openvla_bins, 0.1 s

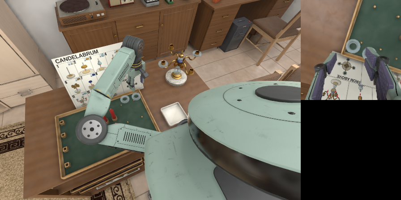R -74 -89 810, -2 55 84, -73 56 -38, 62. Base. Camera 763, 2 -55 -83

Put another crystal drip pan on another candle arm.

113 134 134 127 129 132 131 128 128 128
